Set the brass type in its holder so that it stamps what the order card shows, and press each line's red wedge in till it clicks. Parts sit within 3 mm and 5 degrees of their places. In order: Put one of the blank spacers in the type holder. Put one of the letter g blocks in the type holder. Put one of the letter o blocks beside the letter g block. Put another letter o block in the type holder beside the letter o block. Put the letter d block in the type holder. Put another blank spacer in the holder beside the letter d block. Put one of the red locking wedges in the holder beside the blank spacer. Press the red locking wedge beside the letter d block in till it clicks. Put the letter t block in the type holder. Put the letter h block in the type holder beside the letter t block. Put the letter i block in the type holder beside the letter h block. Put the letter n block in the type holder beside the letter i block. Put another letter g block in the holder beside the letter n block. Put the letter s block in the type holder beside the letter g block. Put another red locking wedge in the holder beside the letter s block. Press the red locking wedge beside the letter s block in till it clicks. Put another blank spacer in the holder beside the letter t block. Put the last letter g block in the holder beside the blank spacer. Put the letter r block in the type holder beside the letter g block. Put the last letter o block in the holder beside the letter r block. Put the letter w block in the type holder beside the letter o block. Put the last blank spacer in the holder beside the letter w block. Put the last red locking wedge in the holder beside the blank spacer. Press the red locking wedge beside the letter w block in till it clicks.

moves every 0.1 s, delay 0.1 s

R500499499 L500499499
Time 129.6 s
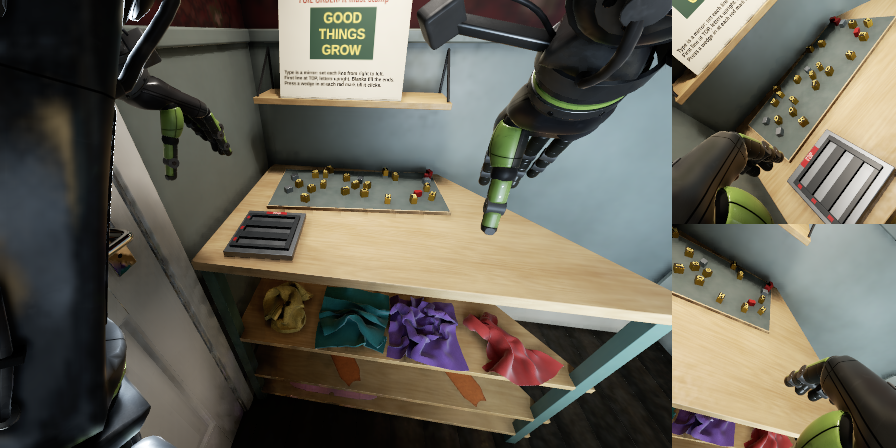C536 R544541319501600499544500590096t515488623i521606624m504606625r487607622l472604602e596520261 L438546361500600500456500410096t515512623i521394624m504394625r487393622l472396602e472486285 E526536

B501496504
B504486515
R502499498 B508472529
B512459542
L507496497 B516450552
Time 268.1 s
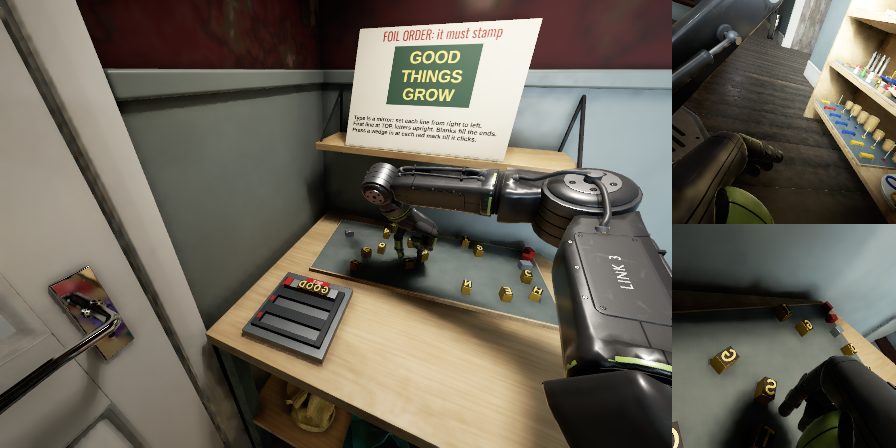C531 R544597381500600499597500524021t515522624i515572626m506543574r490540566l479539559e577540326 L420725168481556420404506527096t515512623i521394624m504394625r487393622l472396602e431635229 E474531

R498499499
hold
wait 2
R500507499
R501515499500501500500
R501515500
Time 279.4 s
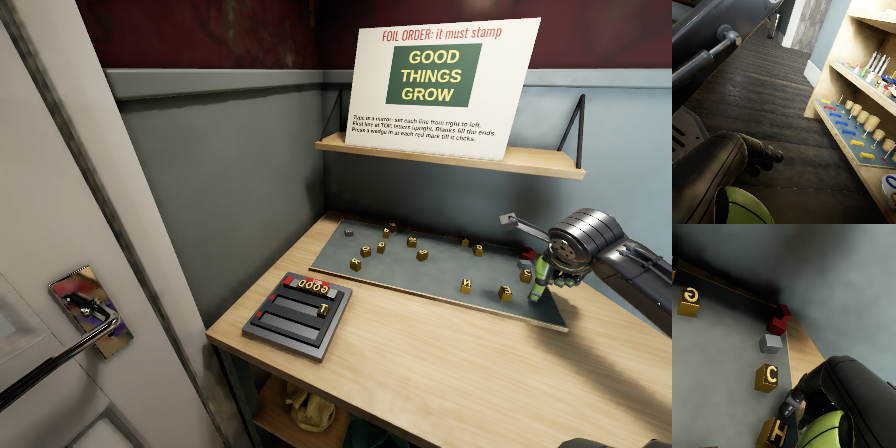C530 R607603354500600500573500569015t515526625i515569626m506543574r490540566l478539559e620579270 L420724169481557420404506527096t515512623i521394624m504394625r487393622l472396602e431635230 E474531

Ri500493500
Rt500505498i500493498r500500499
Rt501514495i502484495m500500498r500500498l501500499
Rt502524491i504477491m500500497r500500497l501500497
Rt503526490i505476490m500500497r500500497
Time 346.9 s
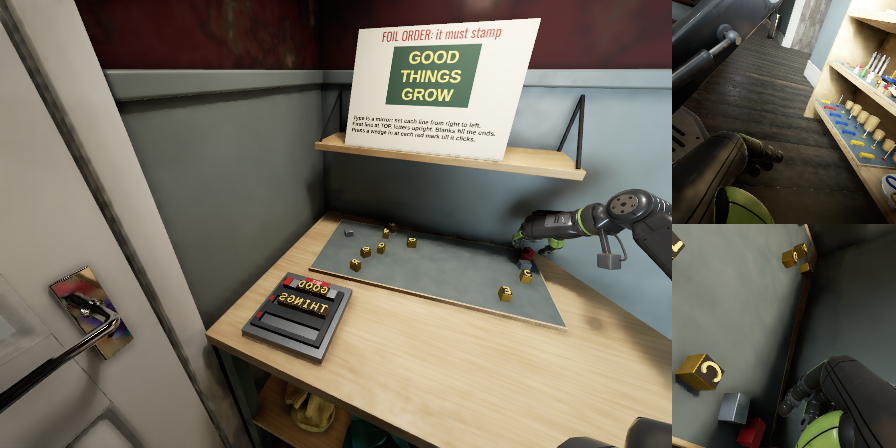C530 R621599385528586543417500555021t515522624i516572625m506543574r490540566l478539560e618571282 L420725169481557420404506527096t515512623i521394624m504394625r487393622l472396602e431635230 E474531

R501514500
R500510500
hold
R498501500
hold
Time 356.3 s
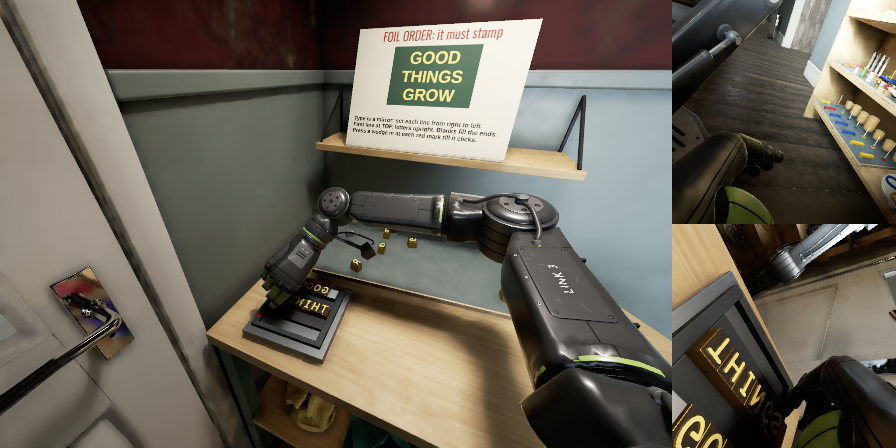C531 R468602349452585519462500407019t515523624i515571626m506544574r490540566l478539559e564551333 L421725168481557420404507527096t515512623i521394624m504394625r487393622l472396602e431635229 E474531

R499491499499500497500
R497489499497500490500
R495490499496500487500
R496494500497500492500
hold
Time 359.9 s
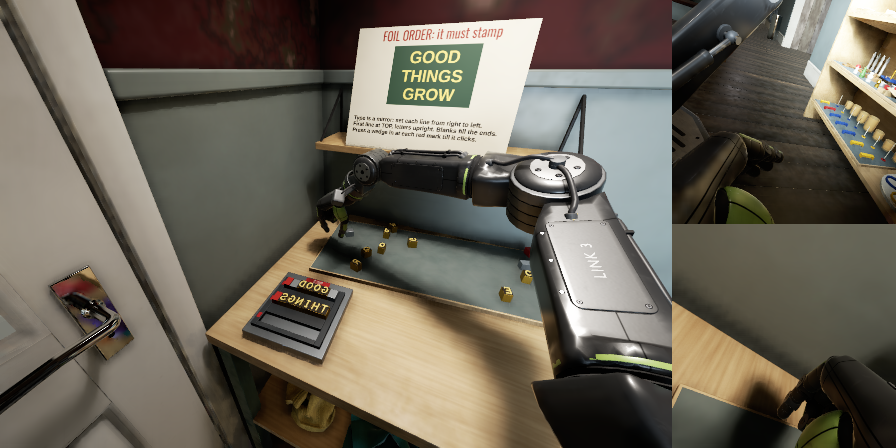C531 R498592401506600506428500570017t515524624i515569626m506544575r490540566l479539560e566536330 L420725168481557420404506527096t515512623i521394624m504394625r487393622l472396602e431635229 E474531

R518503531497534503500
R515506525498529503500e486509506
R512509519499523503500e488510506
R509511513500516502500
R505509508500510501500
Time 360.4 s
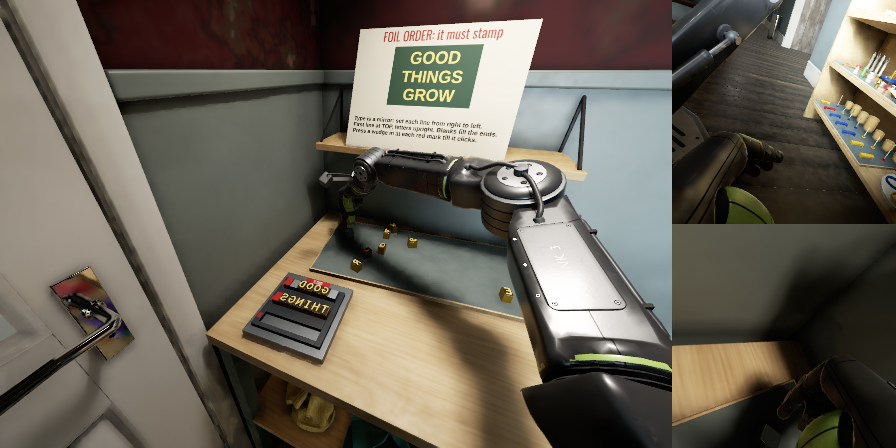C531 R506596416501600500474501597017t515524624i515569626m506544575r490540566l479539560e559539332 L420725168481556420404507527096t515512623i521394624m504394625r487393622l472396602e431635229 E474531

R502505503500505500500
R500501500
hold
R500499499
R500500499
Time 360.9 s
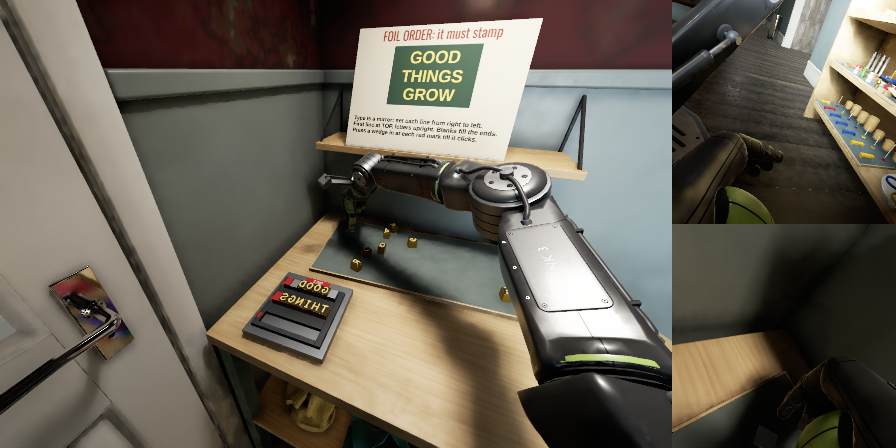C531 R507598418501600499481501598017t515524624i515569626m506544575r490540566l479539560e558540333 L421725168481556420404507527096t515512623i521394624m504394625r487393622l472396602e432635229 E474531

R500506498
R501513497500499500500
R502514498
R501509499
R500504499
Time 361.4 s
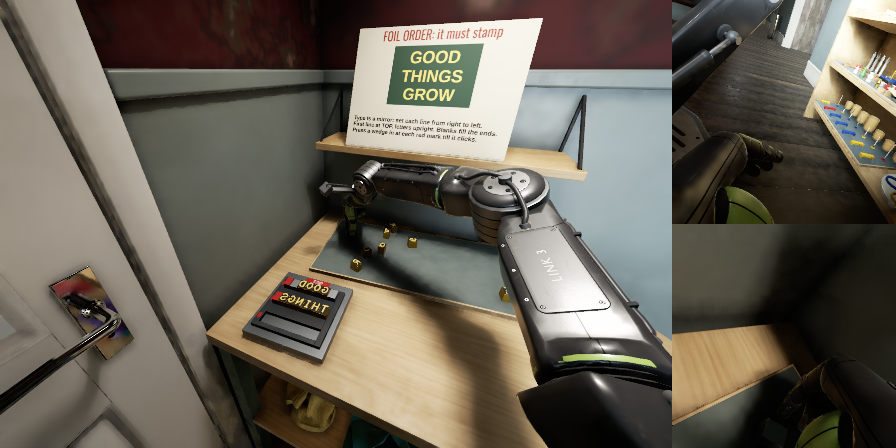C531 R508604417501600499480501598017t515524624i515569626m506544575r490540566l479539560e558543333 L420725168481556420404507527096t515512623i521394624m504394625r487393622l472396602e431635229 E474531

hold
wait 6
R499498499t500510500i500494500
hold
Rt500505500i500494500
Rt500502500i500495500
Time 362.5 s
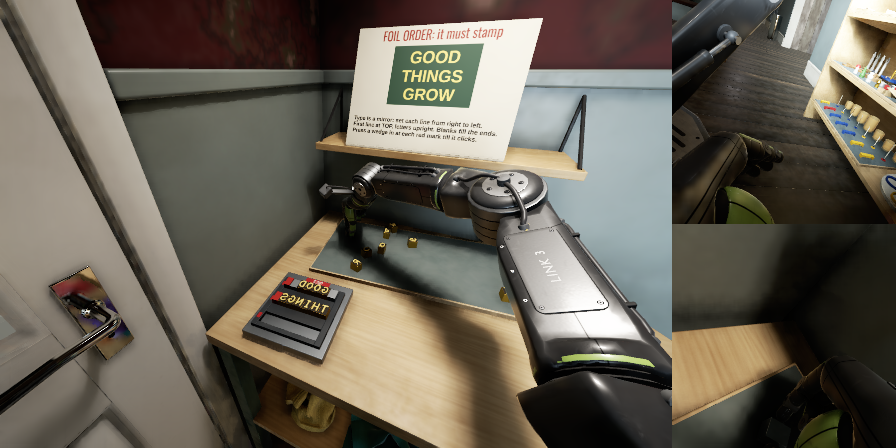C531 R508604417501600499480501598007t515532625i515564626m506544575r490540566l479539560e558543333 L420725168481556420404507527096t515512623i521394624m504394625r487393622l472396602e431635229 E474531

Rt501509497i502489497m500500499r500500499l500500499
Rt502521492i504478491m500500497r500500497l500500498
Rt503528488i505473487l500500497
Rt503525490i504476489m500500497r500500497l501500497
Rt503527489i504474488m500500497r500500497
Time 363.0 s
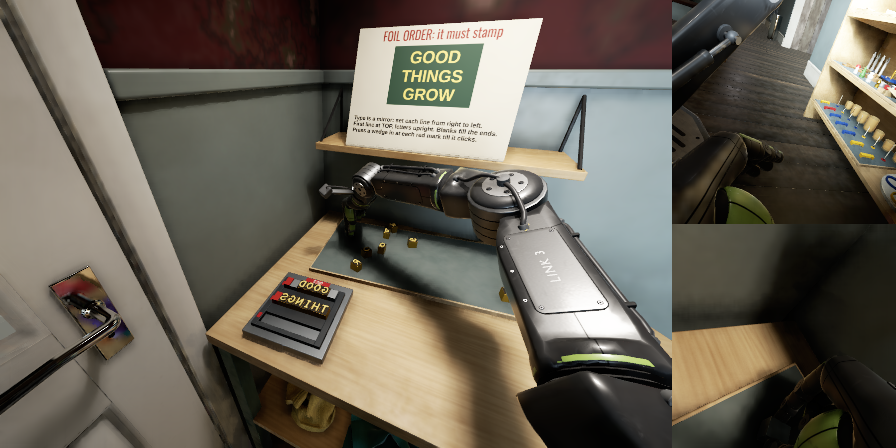C531 R508604417501600499480501598003t515534624i516560625m506544572r490540564l479539557e558543333 L420725168481556420404507527096t515512623i521394624m504394625r487393622l472396602e431635229 E474531

Rm500500497r500500497l501501497
Rt503526489i505475489m500500497r500500497
R500494498t503524491i504477491m500500497r500500497l500500498
R500485498t503523491i504478491m500500497r500501497l500500498
R498477493500498500500t503522492i504479492m500500497
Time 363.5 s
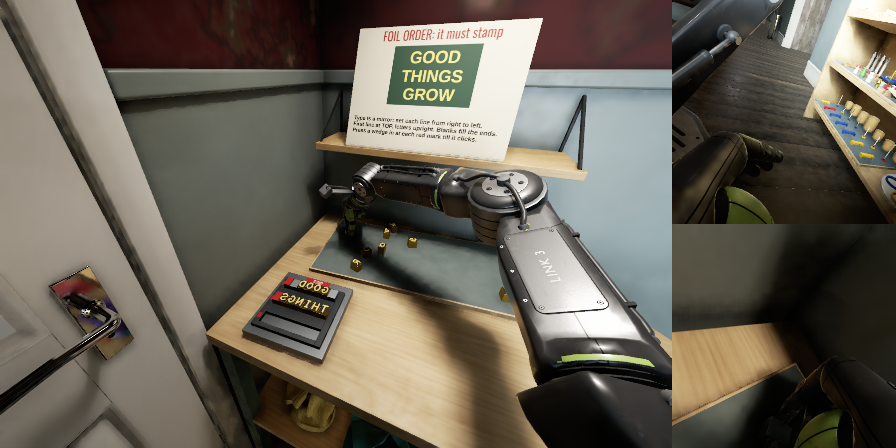C531 R508603417501600499480501598004t515534624i516561625m507544567r490540559l479540554e559542333 L421725168481556420404507527096t515512623i521394624m504394625r487393622l472396602e431635229 E474531

R495474484500495500500t502520493i503480492m500500497r500501498l500501498
R492475471500491500500t502519493i503481492m500500497r499501498
R490479459500487500500t502518494i502482493m500501498l500501499e526482488
R488486451500485500500t502518494r499501499l500501499
R487492447500484500500t502519493i503481493m500501499r500502499
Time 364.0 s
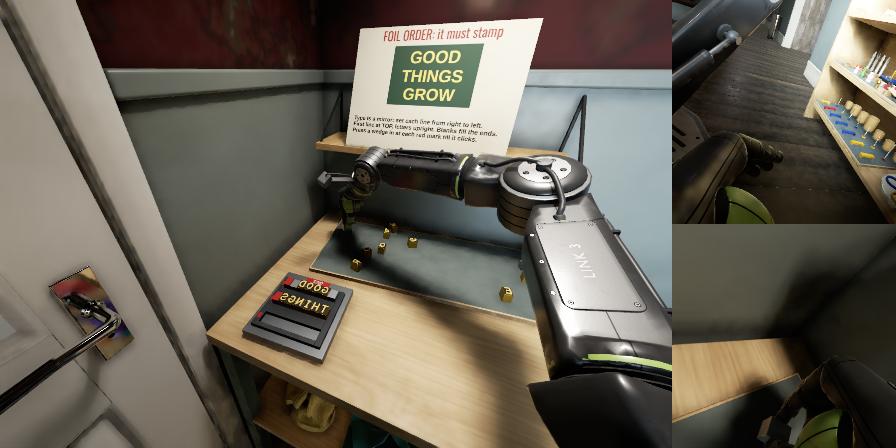C531 R504592403501600500465500594004t515534624i516561625m507545563r490541556l479541551e570534328 L421725168481556420404507527096t515512623i521394624m504394625r487393622l472396602e431635229 E474531

R487496446499483500500
R488497446499483500500e522497489
R487498446499483500500e519497489
R486498446499483500500e515499491
R485499446499483500500e512500493
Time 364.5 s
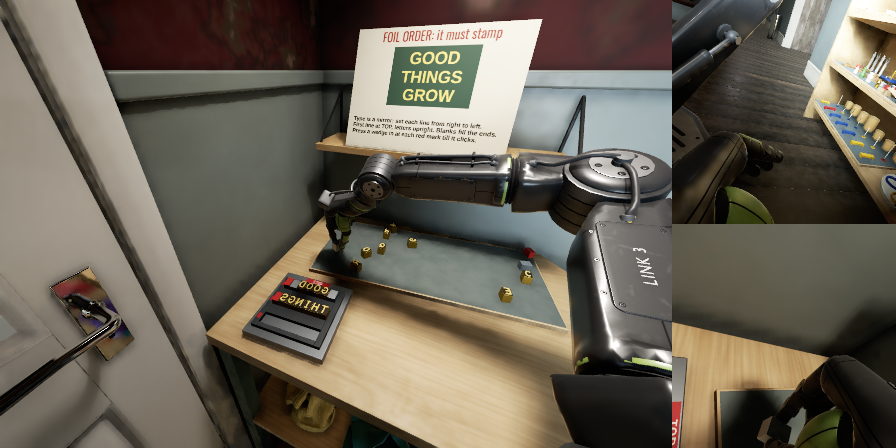C531 R497590375501600501438500579004t515534624i515561625m507545563r490543556l478541551e581533322 L420725168481556420404506527096t515512623i521394624m504394625r487393622l472396602e431635229 E474531

R485500446499483500500e510499494
R486501446499483500500
R488502447499484500500
R489503451499485500500
R489504457499486500500
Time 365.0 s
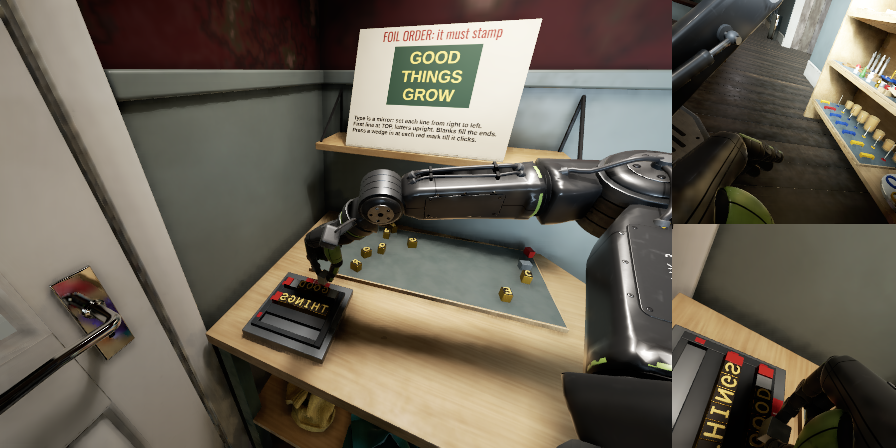C531 R490590347501600501418500557004t515534624i515561625m507545563r490543556l478541551e585533320 L420725169481557420404506527096t515512623i521394624m504394625r487393622l472396602e431635229 E474531

R491506464499488500500e498498501
R492507470500490500500e498497501
R494507477500492500500
R496508483499495500500
R497506490499497500500
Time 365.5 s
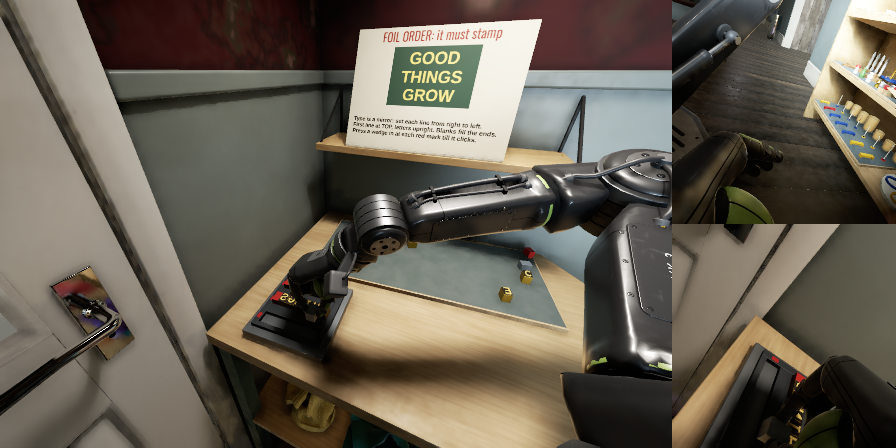C530 R486594330501600501408501540004t515534624i515561625m507545563r490543556l478541551e584532321 L420725169481557420404506527096t515512623i521394624m504394625r487393622l472396602e431635229 E474531

hold
hold
hold
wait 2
R500500501
hold
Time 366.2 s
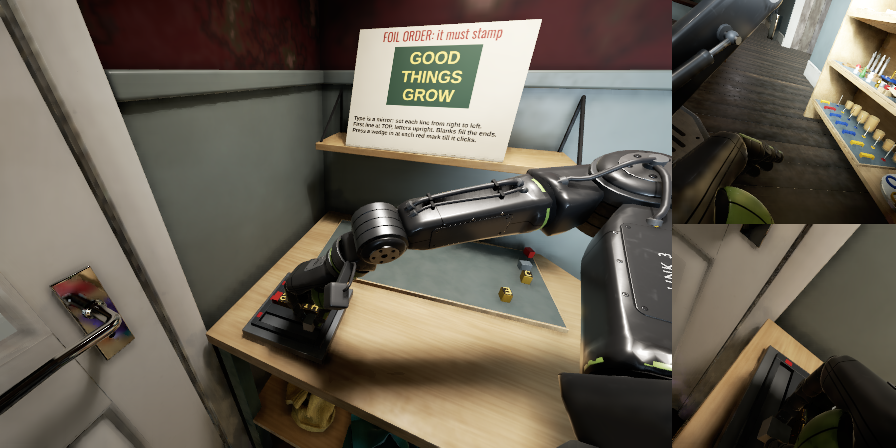C531 R486595329501600500408501538004t515534624i515561625m507545563r490543556l478541551e583533321 L420725169481557420404506527096t515512623i521394624m504394625r487393622l472396602e431635229 E474531

R499500501
R499500500
hold
R500500500
R500506500
R500512500500499500500
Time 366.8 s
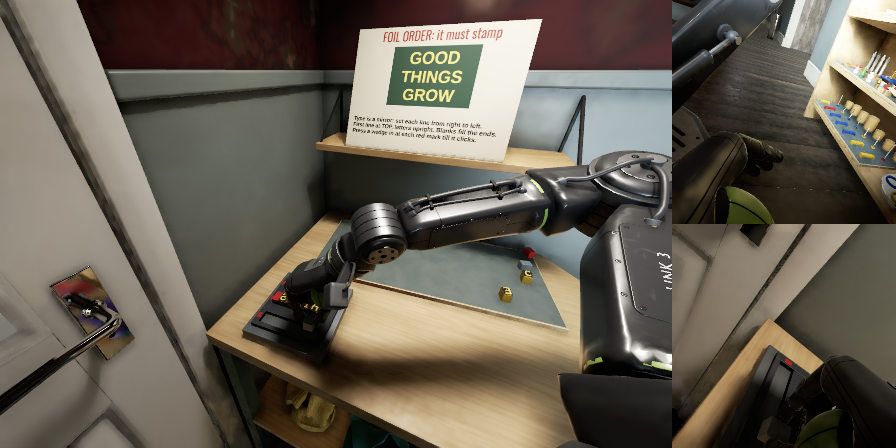C531 R486596329501600500408501538004t515534624i515561625m507545563r490543556l478541551e583533321 L420725169481557420404506527096t515512623i521394624m504394625r487393622l472396602e431635229 E474531

R500512499
R500508499
R501505499
R502504499
R502502498
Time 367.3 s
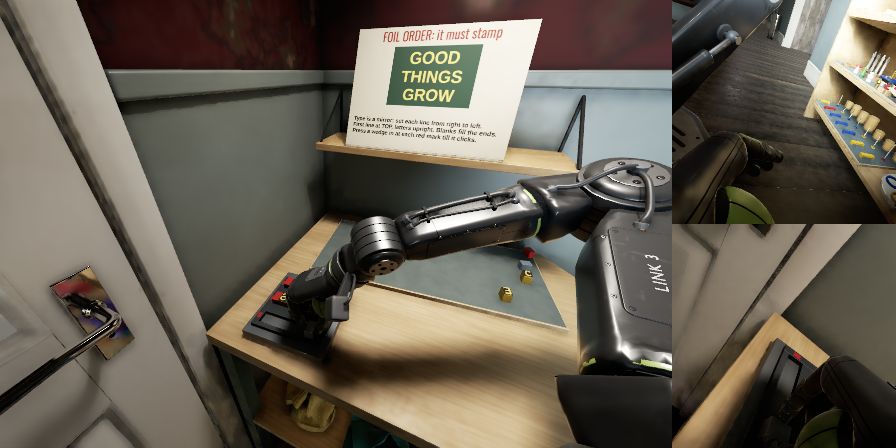C531 R486601329501600500407501538004t515534624i515561625m507545563r490543556l478541551e583536322 L420725169481557420404506527096t515512623i521394624m504394625r487393622l472396602e431635229 E474531

R501501498
R501500499
R501500499
hold
hold
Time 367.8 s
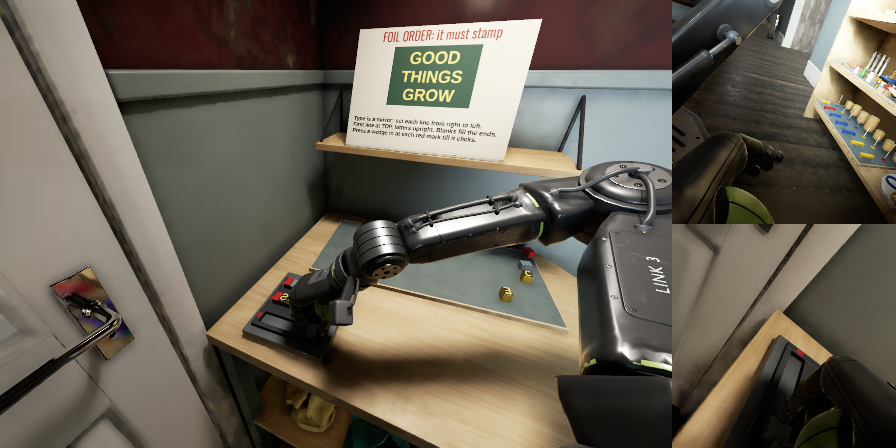C531 R487602328501600500407501538004t515534624i515561625m507545563r490543556l478541551e584536322 L420725169481557420404506527096t515512623i521394624m504394625r487393622l472396602e431635229 E474531

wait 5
R499499499t502510497i502490497
R500498499t500501500i500499500
R500497499t500498500i500502500
R500496499t500496500i500504500
R500489500t500492500i500507500m500500502r500499502l500499501
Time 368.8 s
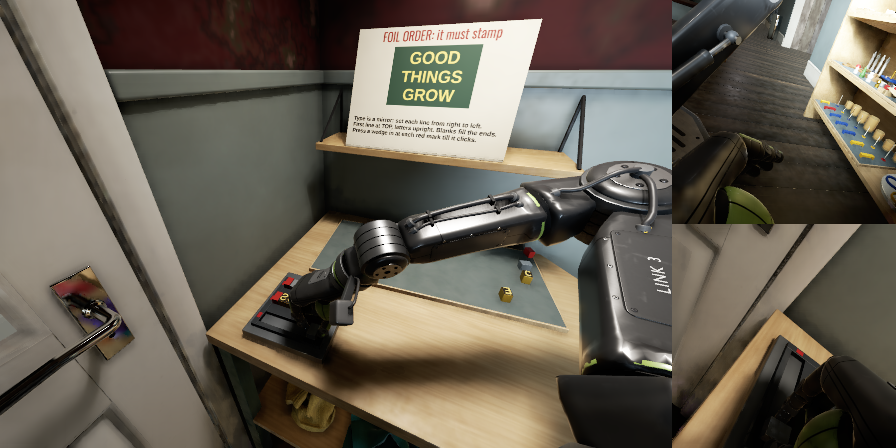C531 R487602328501600500407501538008t515532624i515563626m507545563r490543556l478541551e584536322 L420725169481557420404506527096t515512623i521394624m504394625r487393622l472396602e431635229 E474531

R503481503500502500500i500506500m500498506r500497503l500498505e505492494
R512480515500507500500i500503500m500499506r500499505e513495490
R523484527500513500500m499500506r500499503e520503487
R534489539500518500500m499500506r500501505e526509484
R540493546500521500500r500499505l501500502
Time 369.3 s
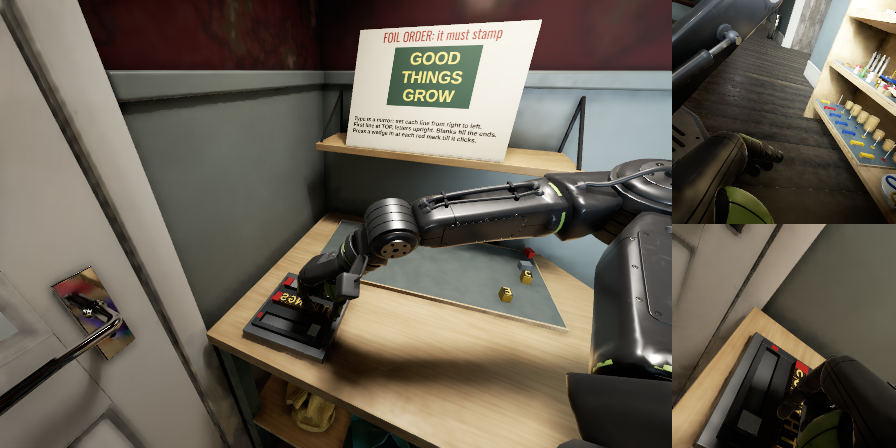C530 R494593336500600500413500550017t515525624i515569626m506544570r490541561l478539555e592536316 L420725169481556420404507527096t515512623i521394624m504394625r487393622l472396602e431635229 E474531

R541496548500523500500r500499505e522520488
R540499548500524499500m500500502
R540499549501524499500l500500502
R540498549501523499500
R541499549501523499500l500500502
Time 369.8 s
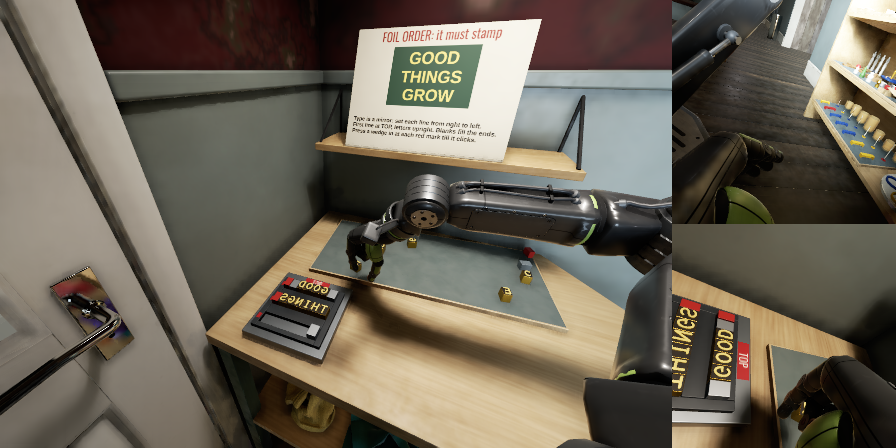C531 R516592362500600500442500581017t515524624i516569626m506543574r490540566l479539558e600544311 L420725169481557420404506527096t515512623i521394624m504394625r487393622l472396602e431635229 E474531

R541501549500523499500
R541501549500523500500e496497503
R540501549501523500500e494496505
R536501545502521499500e492500508
R531503538501519499500e491504510
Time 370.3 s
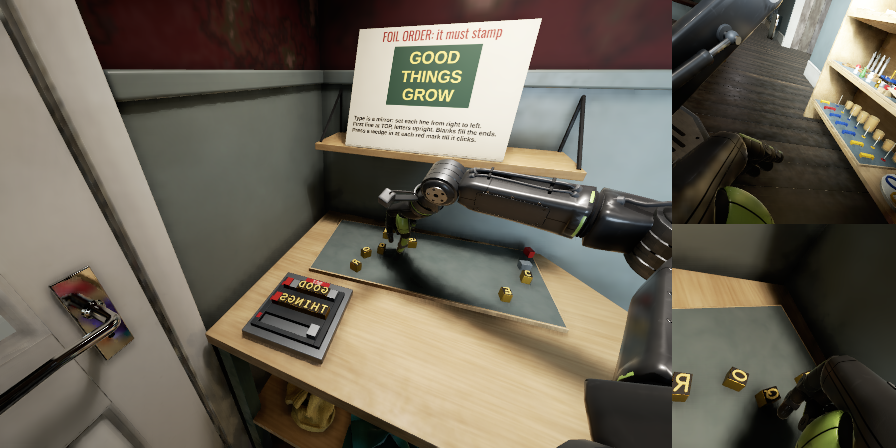C531 R538593389500600499481501598017t515524624i516569626m506543574r490540566l479539559e599544312 L420725169481557420404506527096t515512623i521394624m504394625r487393622l472396602e431635229 E474531

R526505531501515499500e491502509
R521506524501512499500
R514507517501508499500
R509508510501505500500
R504505505
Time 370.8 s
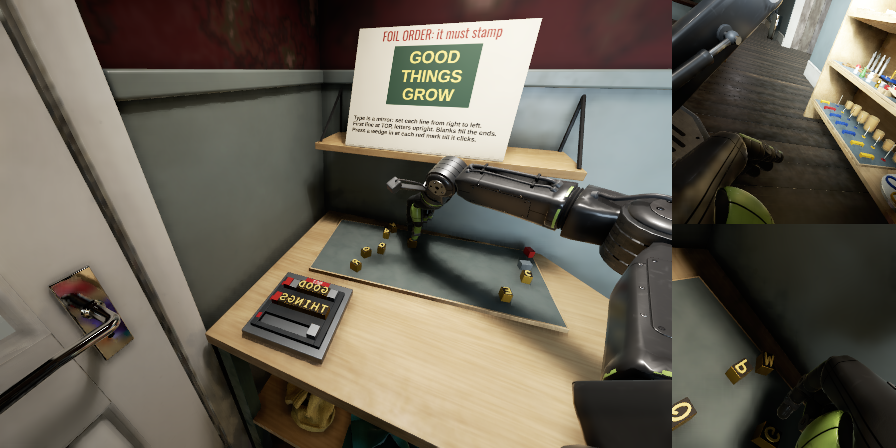C531 R550597402500600499503501600017t515524624i516569626m506543574r490540566l479539559e595545316 L420725168481557420404506527096t515512623i521394624m504394625r487393622l472396602e431635229 E474531

R501501501500501500500
hold
hold
hold
hold
R499506499
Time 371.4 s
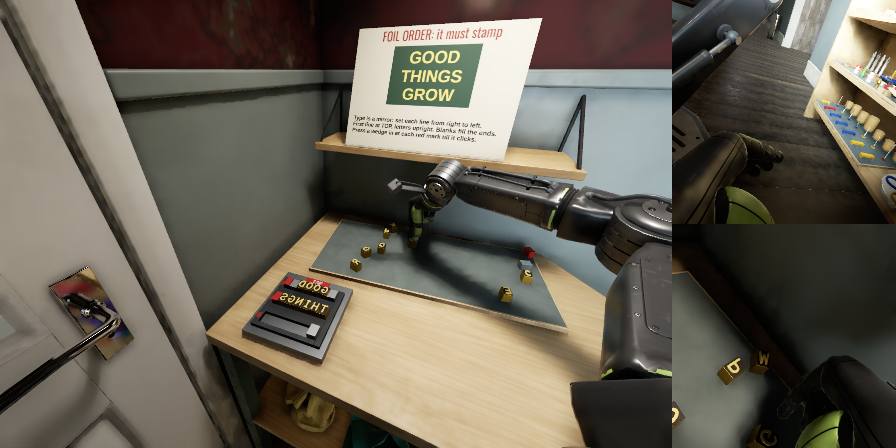C531 R551598403500600499505501600017t515524624i516569626m506543574r490540566l479539559e595545316 L420725168481557420404506527096t515512623i521394624m504394625r487393622l472396602e431635229 E474531

R499513498
R499514499
R499510500
R499504500
hold
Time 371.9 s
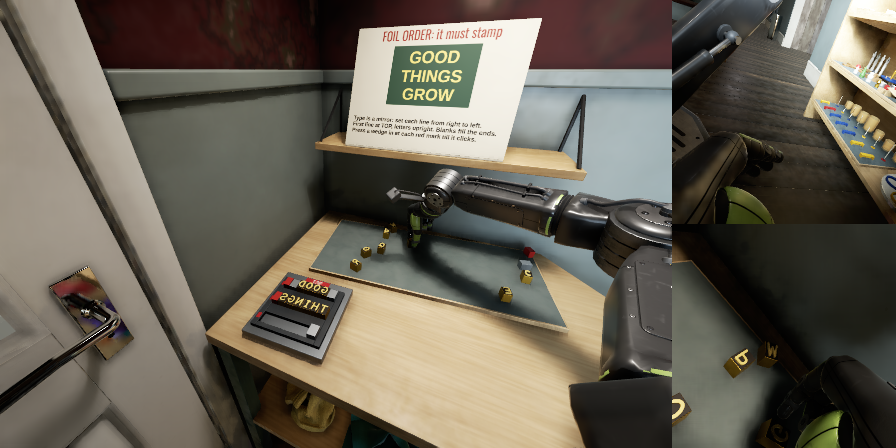C531 R551603403500600499505501600017t515524624i516569626m506543574r490540566l479539559e595547316 L420725168481556420404506527096t515512623i521394624m504394625r487393622l472396602e431635229 E474531

hold
Rt500510500i499494500
hold
Rt500505500i500494500
Rt500502500i500495500
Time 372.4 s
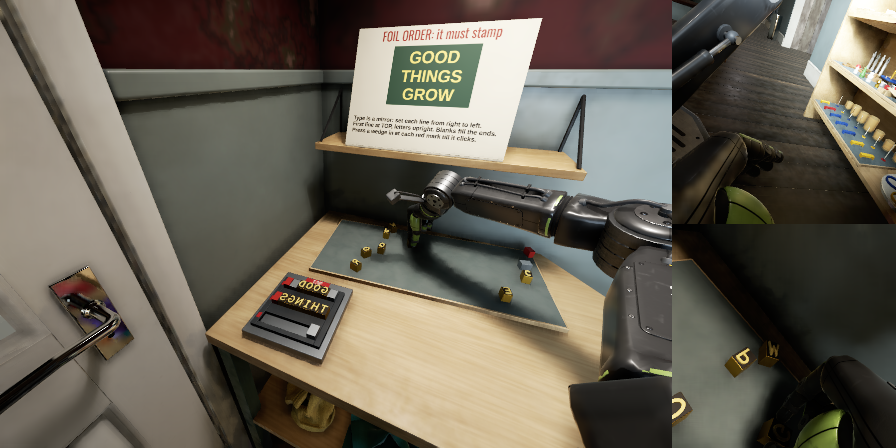C531 R551603403500600499505501600007t515532625i515564626m506543574r490540566l479539559e595547316 L420725168481557420404506527096t515512623i521394624m504394625r487393622l472396602e431635229 E474531

Rt501509497i502489497m500500499r500500499l500500499
Rt502521492i504478491m500500497r500500497l500500497
Rt503528488i505473487l501500497
Rt503525490i504476489m500500497r500500497
Rt503527489i504475489m500500497r500500497l501501498
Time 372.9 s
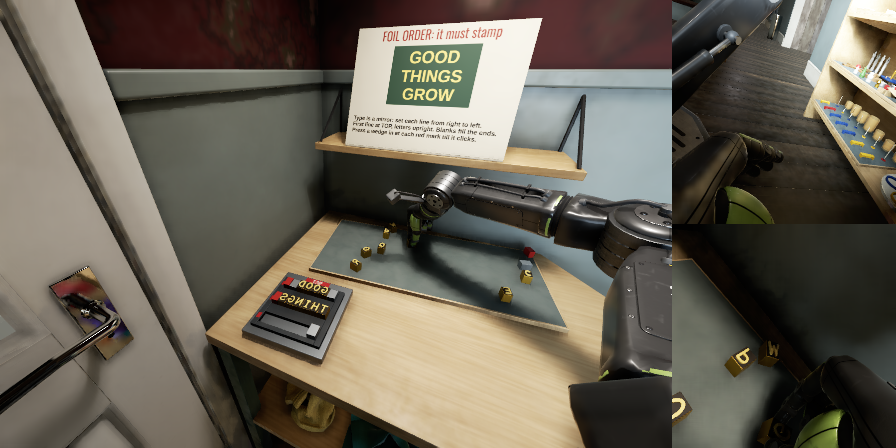C531 R551603403500600499505501600003t515534624i518560625m506544571r490540563l479539557e595547316 L420725168481556420404506527096t515512623i521394624m504394625r487393622l472396602e431635229 E474531

Rm500500497l501501498
Rt505525490m500500497r500500497l500500498
Rt505524490i503477490m500500497r500500497l500500498
Rt505523491i503479491m500500497l500500498
Rt504521492i502480492m500500497r500501497l500501498
